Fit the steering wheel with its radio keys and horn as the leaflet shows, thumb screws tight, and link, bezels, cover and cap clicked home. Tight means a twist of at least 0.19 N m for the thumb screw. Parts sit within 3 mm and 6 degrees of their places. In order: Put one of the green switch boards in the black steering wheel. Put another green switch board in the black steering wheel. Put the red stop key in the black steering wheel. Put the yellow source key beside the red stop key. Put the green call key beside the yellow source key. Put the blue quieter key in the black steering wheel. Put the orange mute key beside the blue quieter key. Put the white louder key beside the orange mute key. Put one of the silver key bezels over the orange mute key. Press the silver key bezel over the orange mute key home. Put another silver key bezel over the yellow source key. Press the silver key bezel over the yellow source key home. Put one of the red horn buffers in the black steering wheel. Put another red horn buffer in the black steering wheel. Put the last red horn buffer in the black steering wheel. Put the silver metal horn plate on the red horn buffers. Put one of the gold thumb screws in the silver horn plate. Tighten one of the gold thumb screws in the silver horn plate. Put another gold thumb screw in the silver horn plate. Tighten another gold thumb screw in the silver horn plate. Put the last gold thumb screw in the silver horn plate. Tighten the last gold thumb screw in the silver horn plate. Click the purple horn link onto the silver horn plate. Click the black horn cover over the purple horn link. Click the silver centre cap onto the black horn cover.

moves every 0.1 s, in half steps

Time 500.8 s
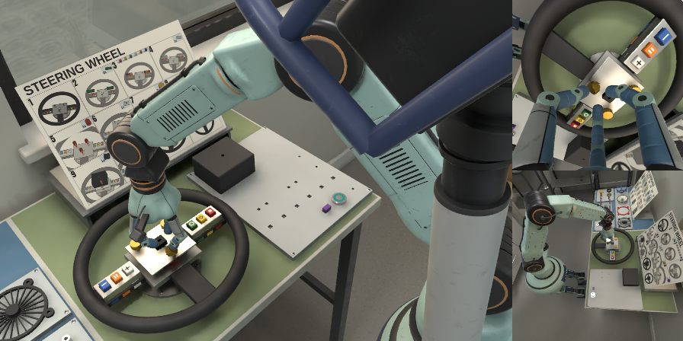C543 R445681393499600500421499561029t500477647i519511647m480512647e516570372

R506500500497500511500
R507502499497498514500
R507502502497500517500
R510502502496500520500
R510502502495500521500
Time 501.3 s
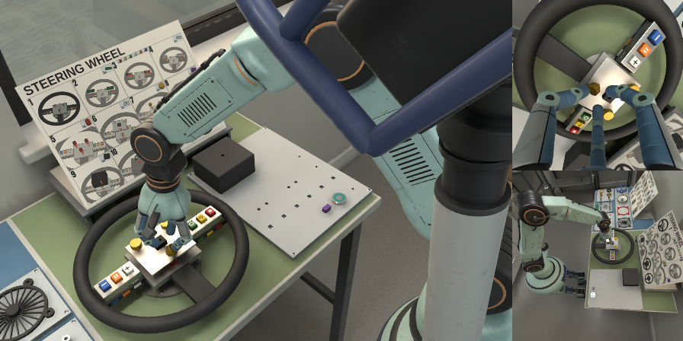C543 R447681393485599497422490562029t500477647i519511647m480512647e521567372

R508502500495498521500
R508502500494498520500
R510502502494500520500
R508502500495500521500
R510502502495500521500
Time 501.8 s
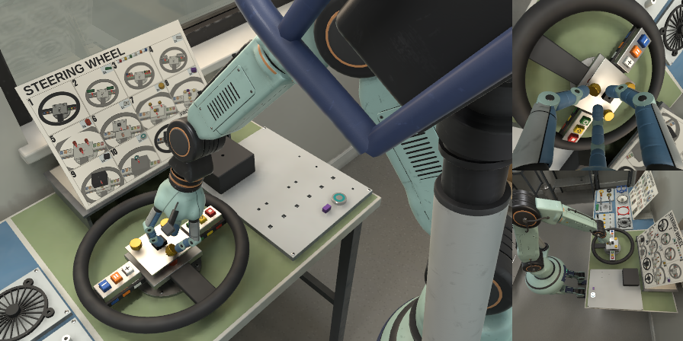C543 R448681393466594492425478562029t500477647i519511647m480512647e528563373

R510502502495500521500
R507502502496500520500
R508504500495500518500
R510504502494498520500
R510502502495498521500
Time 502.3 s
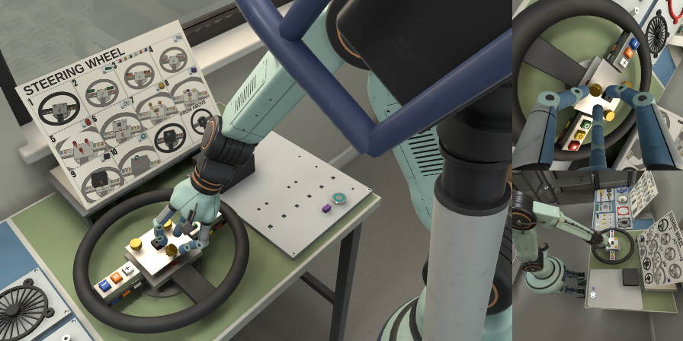C543 R450682393450586488430468564029t500477647i519511647m480512647e531562374

R507502502495500521500
R507502499495500518500
R507502502497500517500
R504502502498500513500
R501502501498500510500
